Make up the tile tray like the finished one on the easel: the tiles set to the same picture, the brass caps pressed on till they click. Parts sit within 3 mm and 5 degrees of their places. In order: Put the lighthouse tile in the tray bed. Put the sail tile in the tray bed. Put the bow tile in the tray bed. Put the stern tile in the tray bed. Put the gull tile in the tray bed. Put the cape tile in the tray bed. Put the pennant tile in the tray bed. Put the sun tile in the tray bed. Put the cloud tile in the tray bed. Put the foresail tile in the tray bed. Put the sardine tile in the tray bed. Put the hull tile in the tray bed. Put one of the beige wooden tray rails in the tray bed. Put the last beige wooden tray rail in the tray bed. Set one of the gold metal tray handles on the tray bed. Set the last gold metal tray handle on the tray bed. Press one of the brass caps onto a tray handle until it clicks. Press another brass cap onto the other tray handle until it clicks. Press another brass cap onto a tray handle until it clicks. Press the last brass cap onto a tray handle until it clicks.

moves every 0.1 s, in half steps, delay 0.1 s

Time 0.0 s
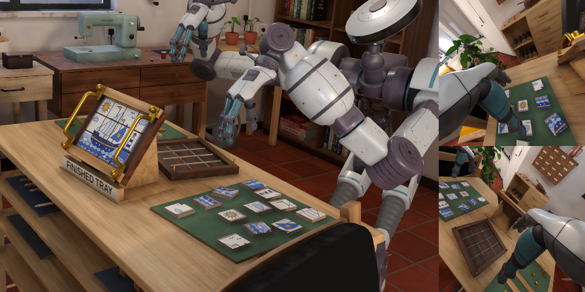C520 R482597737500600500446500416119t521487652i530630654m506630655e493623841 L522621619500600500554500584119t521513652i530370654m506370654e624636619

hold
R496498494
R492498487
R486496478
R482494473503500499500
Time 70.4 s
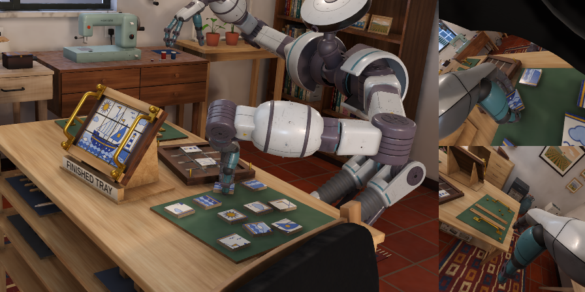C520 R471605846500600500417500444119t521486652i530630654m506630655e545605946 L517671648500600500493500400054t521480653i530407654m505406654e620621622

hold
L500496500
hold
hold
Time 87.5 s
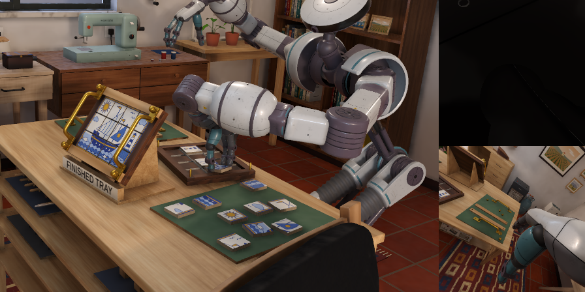C520 R471605846500600500417500444119t521486652i530630654m506630655e545605946 L511667676509599485446492416069t521486653i530397654m505397655e592621630

hold
L506500500497500500500
L510502498
L510502498499500499500
L508502497
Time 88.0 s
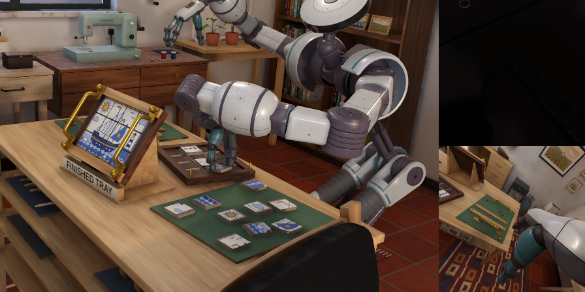C520 R471605846500600500417500444119t521486652i530630654m506630655e545605946 L512667676509598484446491416069t521486653i530398654m505397655e592621630

L506502497
hold
L500502500e500492500
hold
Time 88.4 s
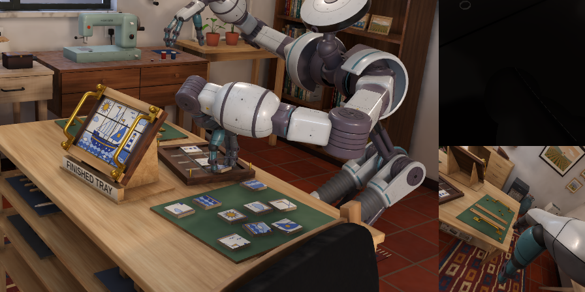C520 R471605846500600500417500444119t521486652i530630654m506630655e545605946 L513667676509598484446491416069t521486653i530398654m505397655e593621630

hold
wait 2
Lt500496500i500504500m500504500
L500500500t500493500i500507500m500507500
Lt500490500i500510500m500510500
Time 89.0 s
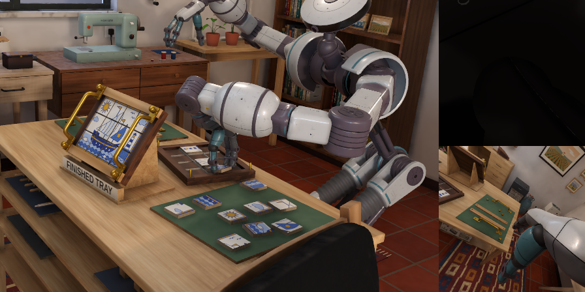C520 R471605846500600500417500444119t521486652i530630654m506630655e545605946 L513668676509598484446491416065t521484653i530400654m505399655e593620630

Lt500496500i500505500m500505500
Lt500502500i500499500m500501500
Lt500497500i500501500m500501499
Lt500492499i500504499m500502499
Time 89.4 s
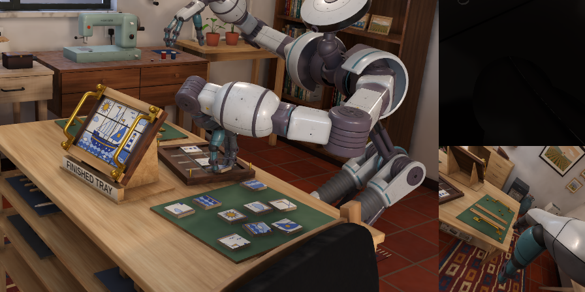C520 R471605846500600500417500444119t521486652i530630654m506630655e545605946 L513668676509598484446491416057t521482653i530404655m505405655e593620630

Lt501489499i500507499m500503499
hold
Lt501490499i500507499m500505499
hold
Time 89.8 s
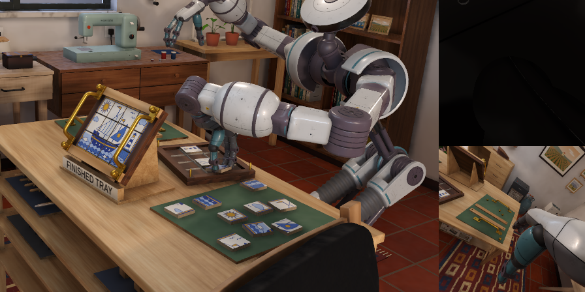C520 R471605846500600500417500444119t521486652i530630654m506630655e545605946 L513668676509598484446491416054t521479653i530406654m505405654e593620630

hold
hold
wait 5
L500498500
hold
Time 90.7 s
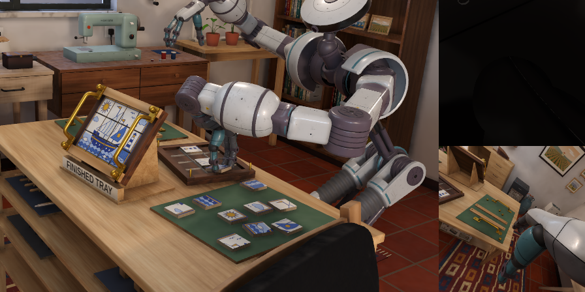C520 R471605846500600500417500444119t521486652i530630654m506630655e545605946 L513668676509598484446491416054t521480653i530406654m505406654e593620630

L500496500
hold
L500496500
L500496500
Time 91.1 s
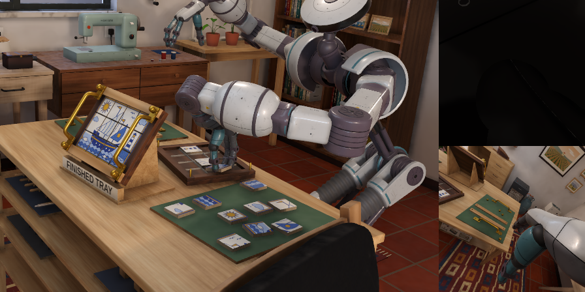C520 R471605846500600500417500444119t521486652i530630654m506630655e545605946 L513667676509598484446491416053t522480653i530406654m505406654e593620630

L500496500
L500496500
hold
hold
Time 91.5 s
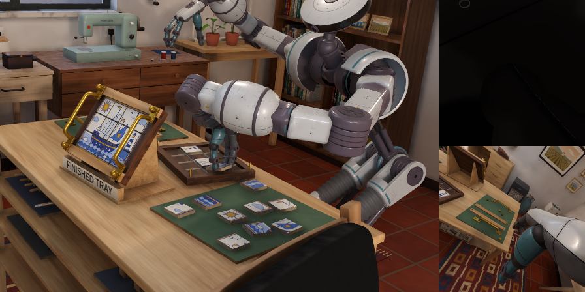C520 R471605846500600500417500444119t521486652i530630654m506630655e545605946 L513666676509598484446491416053t522480653i530406654m505406654e593620630

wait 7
L500498500501500501500
L500498500504500504500
L500498500506498505500
L501498501509498508500
L503498503510498509500
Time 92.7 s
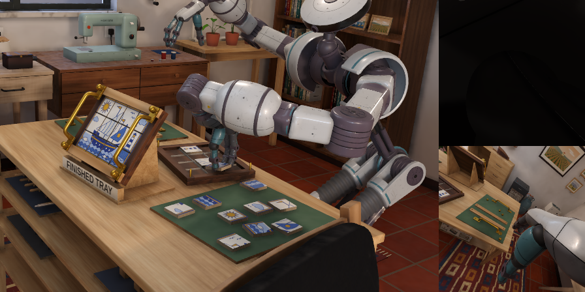C520 R471605846500600500417500444119t521486652i530630654m506630655e545605946 L513666676507599486447492416053t522480653i530406654m505406654e595620629

L503498506512494511500
L502496510513488512500
L501498520510482509500
L500500527504478504500
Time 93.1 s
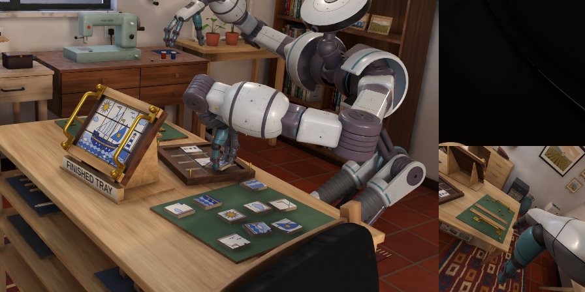C520 R471605846500600500417500444119t521486652i530630654m506630655e545605946 L513665678499600496453496412053t522480653i530406654m505406654e602622627

L497500533501476501500
L497500533501476501500t500489499i500506500m501503500
L499500531501476501500e515494495
L499498531501474501500
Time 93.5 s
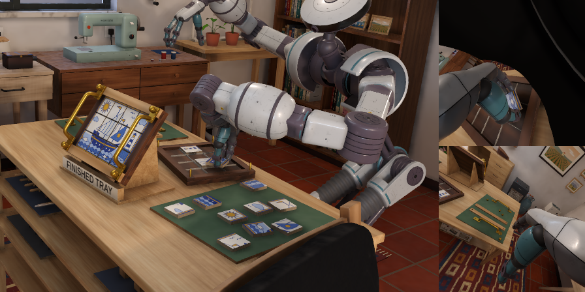C520 R471605846500600500417500444119t521486652i530630654m506630655e545605946 L513666685499600496469496405053t522479653i530406654m506406655e604622626

L499496531501474501500
L499498531500476500500
L497500533500476500500
L497500533501476501500
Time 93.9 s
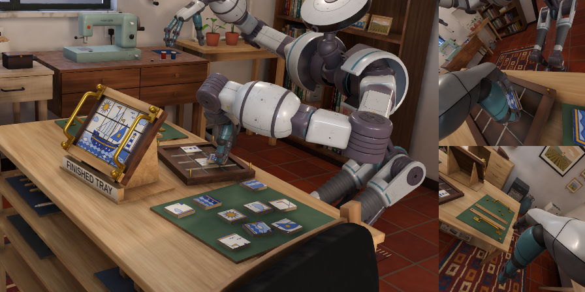C520 R471605846500600500417500444119t521486652i530630654m506630655e545605946 L512665692500600496487495401053t521479653i530406655m506405655e606622625

L499500531501474501500
L499500531501474501500
L500500533501476501500
L499500531501476501500e511492497
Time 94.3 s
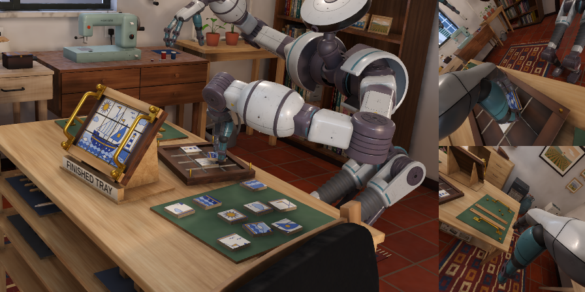C520 R471605846500600500417500444119t521486652i530630654m506630655e545605946 L512665699500600496507496400053t521479653i530406655m506405655e608622625

L499500531501476501500
L497498530501476501500
L499500531501476501500
L497500530501478501500
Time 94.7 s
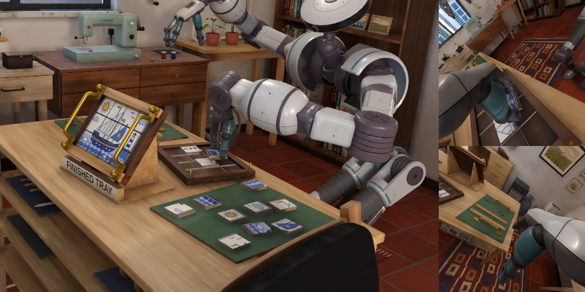C520 R471605846500600500417500444119t521486652i530630654m506630655e545605946 L512665705501600496524496403053t521479653i530406655m506405655e609621624

L497500524500480500500
L498500523500482500500
L498500520501486501500
L498502517501490501500
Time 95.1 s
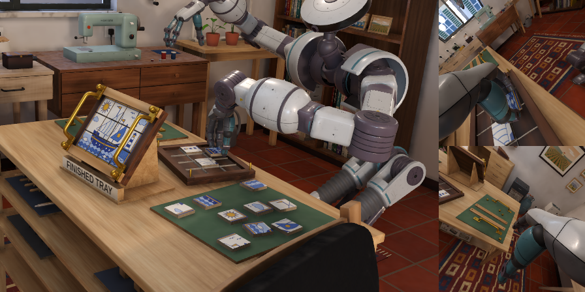C520 R471605846500600500417500444119t521486652i530630654m506630655e545605946 L511665710502600496537496407053t521479653i530406655m506405655e609621624

L499502513500492500500
L498502511500494500500
L498502509
L499502504500498503500
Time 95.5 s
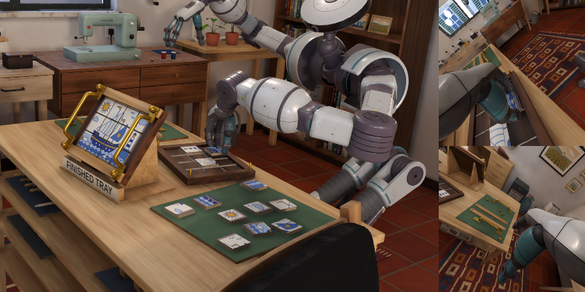C520 R471605846500600500417500444119t521486652i530630654m506630655e545605946 L511666714502600497543496410053t521479653i530406655m506405655e608621625

L501502501
L503500500500500500500
L500500500
Le499492499
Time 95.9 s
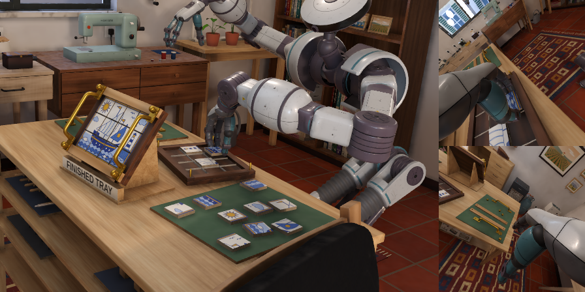C520 R471605846500600500417500444119t521486652i530630654m506630655e545605946 L511666714501600496544496410053t521479653i530406655m506405655e609621625

Lt502490499
hold
hold
Lt499493499i500506499m500505499
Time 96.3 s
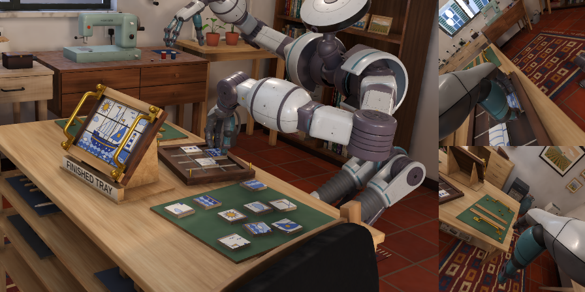C520 R471605846500600500417500444119t521486652i530630654m506630655e545605946 L511666714501600497544496410041t523471652i530411654m506408654e608620624

Lt498504501i500498500m500501500
Li500497501
hold
Lt500503500i500498500
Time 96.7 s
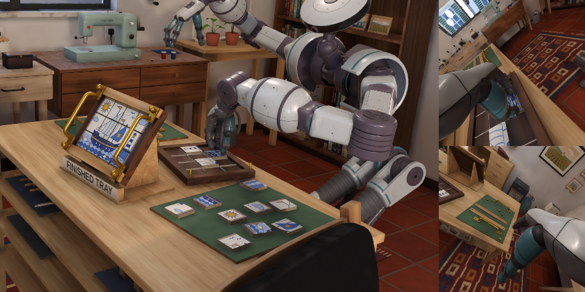C520 R471605846500600500417500444119t521486652i530630654m506630655e545605946 L511666714501600497544496410041t521472653i530411654m506410654e608620624

L500496500t500505500i500496500m499496500
L500492500t500508500i500492500m499492500
L500486500t500510500i500490500m500490500
L500482500t500508500i500492500m500492500
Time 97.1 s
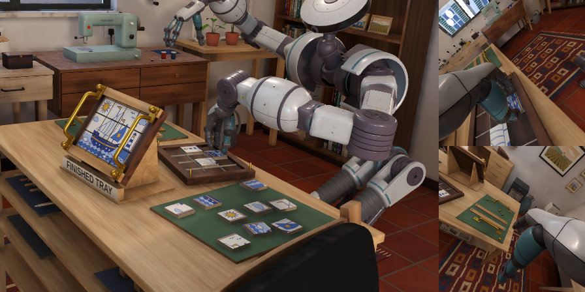C520 R471605846500600500417500444119t521486652i530630654m506630655e545605946 L511665714501600497544496410055t521480653i530404655m505404654e608620624

L501474499
L500470494500498500500
L496472486500496500500
L493478475500494500500
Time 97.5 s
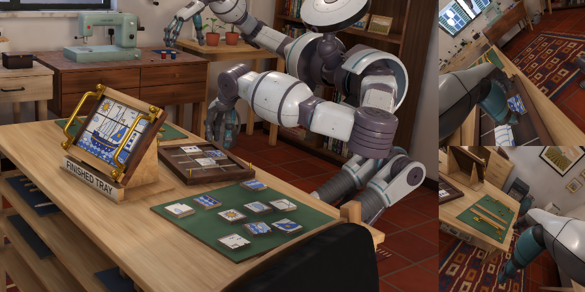C520 R471605846500600500417500444119t521486652i530630654m506630655e545605946 L510659713501600497545496411067t521486653i530398655m506398654e609618624

L492488461500488500500
L490496451500482500500
L489500444500474500500e536490492
L486500438500468500500
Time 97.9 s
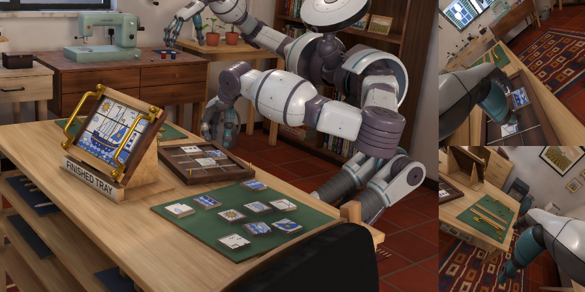C520 R471605846500600500417500444119t521486652i530630654m506630655e545605946 L509657704501600497554497416067t521486653i530398655m506398654e613617623

L487500434500464500500
L485502433501464501500
L484500429501462501500
L484502429499462501500
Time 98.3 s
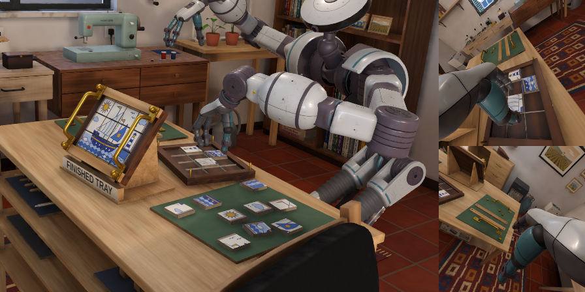C520 R471605846500600500417500444119t521486652i530630654m506630655e545605946 L506657690502600498574497433067t521486653i530398655m506398654e621616622

L485502430499462501500e530490497
L485502433499462501500
L484498431499462501500
L484500431499464501500
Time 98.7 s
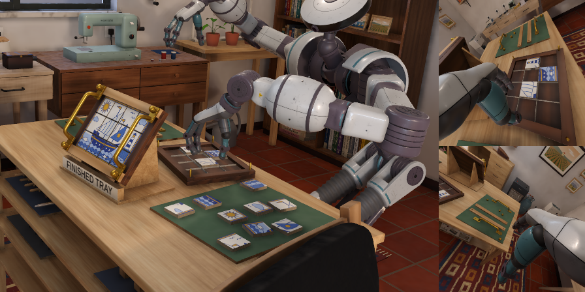C520 R471605846500600500417500444119t521486652i530630654m506630655e545605946 L502658673502600499591497460067t521486653i530398655m506398654e629614621

L482500430499462501500
L484500429499462501500
L484498429499462501500
L485500430499462501500e508492500
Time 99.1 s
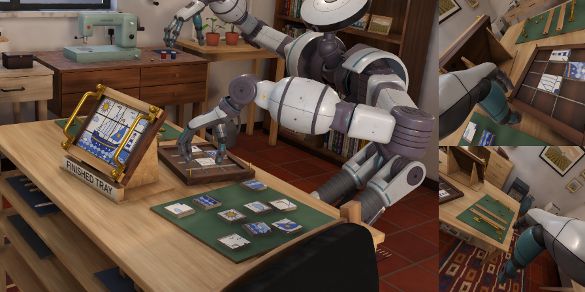C520 R471605846500600500417500444119t521486652i530630654m506630655e545605946 L498657658502600500599498487067t521486653i530398655m506398654e631614621

L485502430499462501500e506492500
L485500430499464501500e503496500
L484500431499464501500e497500500
L485500433499462501500e494498500
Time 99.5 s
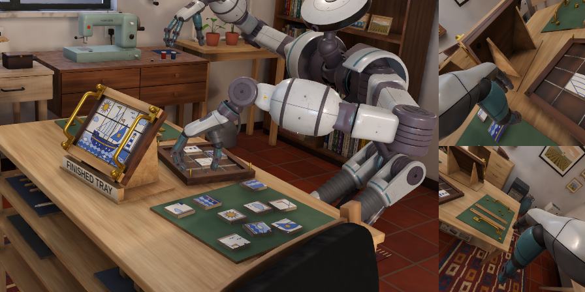C520 R471605846500600500417500444119t521486652i530630654m506630655e545604946 L495658643502600501599498514068t521486653i530398655m506398654e632613621

L485500433497462500500
L484496431497462500500
L482498433497462500500
L484500434497462500500
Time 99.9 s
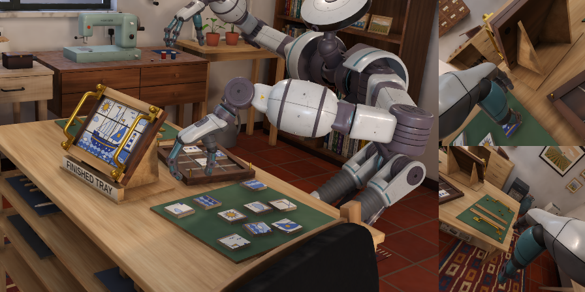C520 R471605846500600500417500444119t521486652i530630654m506630655e545604946 L492657628501600501591499542068t521486653i530398655m506398654e629613621

L484502434499464501500
L485502436497464503500e477494501
L486502441497470500500
L486502447497476500500
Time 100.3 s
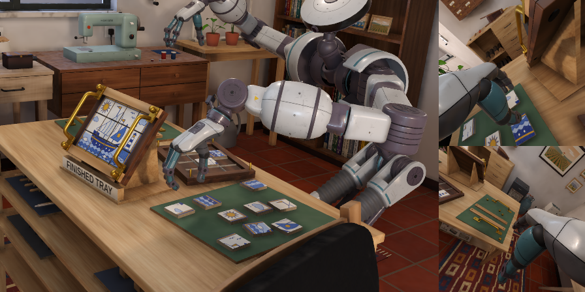C520 R471605846500600500417500444119t521486652i530630654m506630655e545605946 L489658614500600501577499564068t521486653i530398655m506398654e624613621

L486506455497482500500
L491514465497488500500
L495524476
L496532486
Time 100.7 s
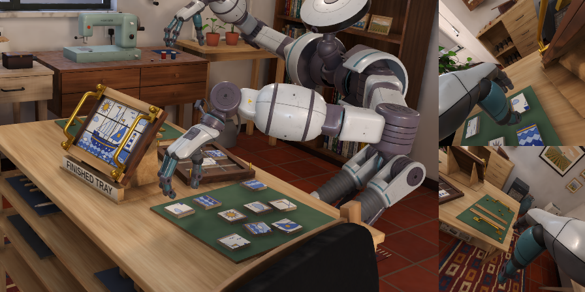C520 R471605846500600500417500444119t521486652i530630654m506630655e545605946 L487660606500600500571500571068t521486653i530398655m506398654e621614622

L500534494
L501530499
L501528499
L500526500
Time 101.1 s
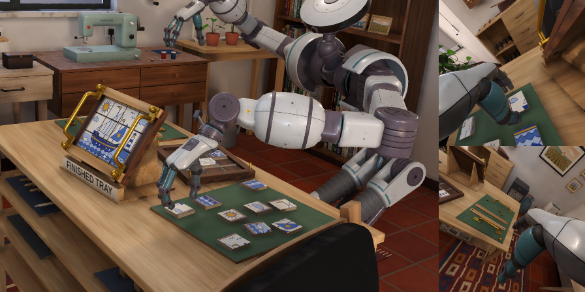C520 R471605846500600500417500444119t521486652i530630654m506630655e545605946 L487667605500600500571500571068t521486653i530398655m506398654e621616622

L500520500
L500516500
L500512500
L500510500e499496501
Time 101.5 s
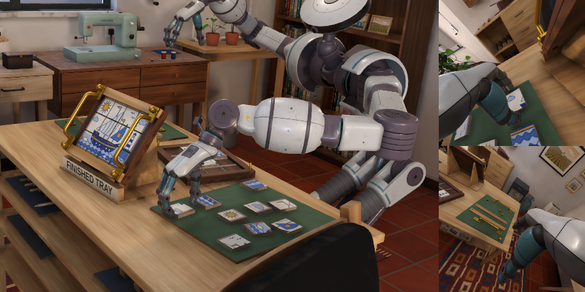C520 R471605846500600500417500444119t521486652i530630654m506630655e545605946 L487671605500600500571500571068t521486653i530398655m506398654e622618622

L500506500
hold
L501504501
hold
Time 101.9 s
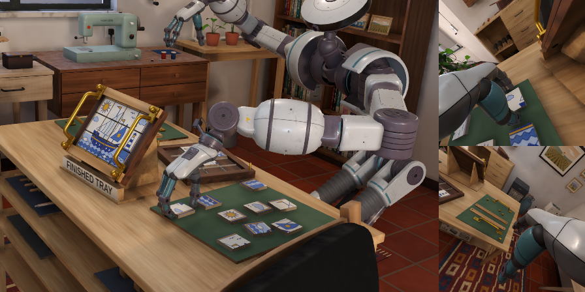C520 R471605846500600500417500444119t521486652i530630654m506630655e545604946 L487672605500600500571500571068t521486653i530398655m506398654e622617622

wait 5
Lt500496500i500501500m500501500
L500502500t500493500i500505500m500504500
Li500508500m500508500
Li500510500m500510500
L499504499t500496500i500505500m500505500
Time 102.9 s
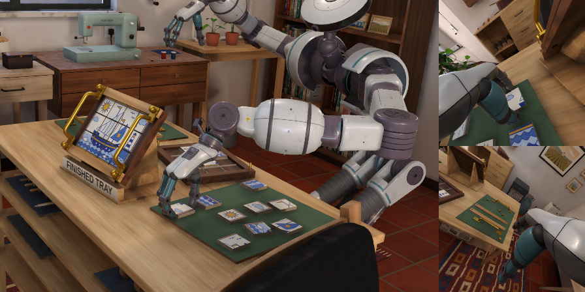C520 R471605846500600500417500444119t521486652i530630654m506630655e545604946 L487672605500600500571500571057t521481653i530404655m506404654e622617622

Lt501500500i500501500m500499500
Lt501496500i500501500m500499500
Lt501494499i500503499m500501499
hold
L499502499t501493500i500504500m500503500
Lt500493500i500504500
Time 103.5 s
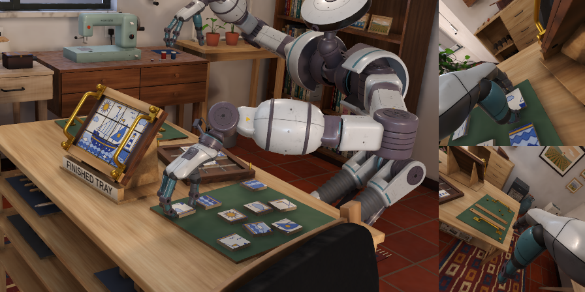C520 R471605846500600500417500444119t521486652i530630654m506630655e545604946 L487672605500600500571500570055t521481653i530406654m506406654e622617622

L500502500500498500500
hold
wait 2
L499500499
hold
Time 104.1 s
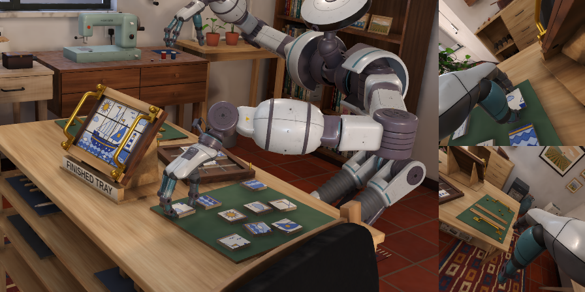C520 R471605846500600500417500444119t521486652i530630654m506630655e545604946 L487672605500600500570500571054t521481654i530407655m506406655e621617622

L500500500
L500498500
L500496500
hold
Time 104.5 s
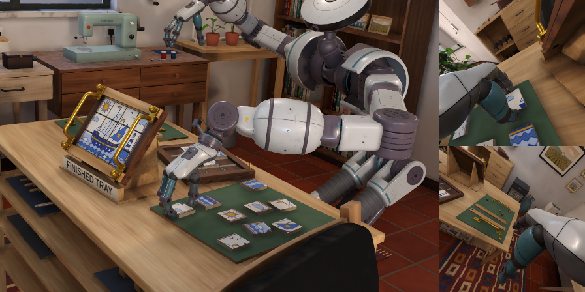C520 R471605846500600500417500444119t521486652i530630654m506630655e545604946 L486671605500600500570500571054t521481654i530407655m506406655e621617622

L501496501
L501496501
L500494500
L500496500
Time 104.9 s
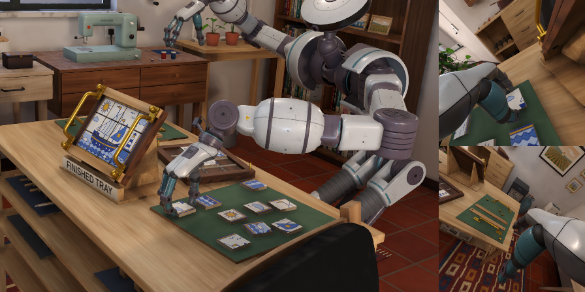C520 R471605846500600500417500444119t521486652i530630654m506630655e545604946 L487670605500600500570500571054t521481654i530407655m506406655e621617622

hold
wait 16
Lt502493499
hold
hold
